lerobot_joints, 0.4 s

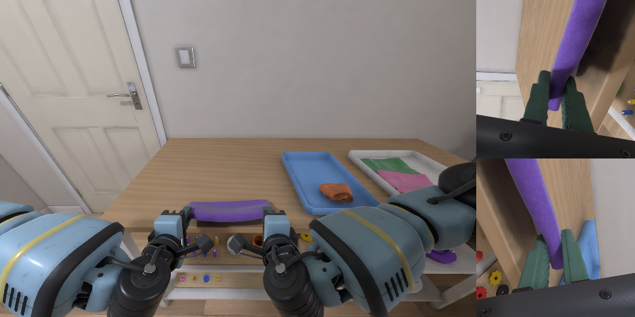R joints 130 23 -117 130 12 -98 27, 539 -79 818, 94 1 -34, 34 0 94, 14. L joints 132 36 -121 136 6 -91 25, 539 142 818, 94 -2 -34, -34 0 -94, 14. Torso joints 262. Base. Head 0 32. Camera 247 0 1184, 85 0 -53, 0 -100 0
{"right_j1.pos": 130.2, "right_j2.pos": 23.4, "right_j3.pos": -116.6, "right_j4.pos": 130.0, "right_j5.pos": 11.9, "right_j6.pos": -97.9, "right_j7.pos": 26.6, "right_grip.pos": 13, "left_j1.pos": 132.2, "left_j2.pos": 36.1, "left_j3.pos": -121.1, "left_j4.pos": 135.8, "left_j5.pos": 5.6, "left_j6.pos": -91.4, "left_j7.pos": 24.9, "left_grip.pos": 13, "t1.pos": 262.1, "forward.pos": 0.0, "left.pos": 0.0, "turn_left.pos": 0.0, "pan.pos": 0.0, "tilt.pos": 32.0}

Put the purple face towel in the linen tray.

{"right_j1.pos": 133.2, "right_j2.pos": 24.6, "right_j3.pos": -114.2, "right_j4.pos": 128.7, "right_j5.pos": 15.5, "right_j6.pos": -94.7, "right_j7.pos": 24.3, "right_grip.pos": 9, "left_j1.pos": 135.2, "left_j2.pos": 37.3, "left_j3.pos": -118.2, "left_j4.pos": 134.6, "left_j5.pos": 10.1, "left_j6.pos": -88.3, "left_j7.pos": 22.3, "left_grip.pos": 9, "t1.pos": 264.3, "forward.pos": 0.1, "left.pos": 0.0, "turn_left.pos": 0.0, "pan.pos": 0.0, "tilt.pos": 32.0}
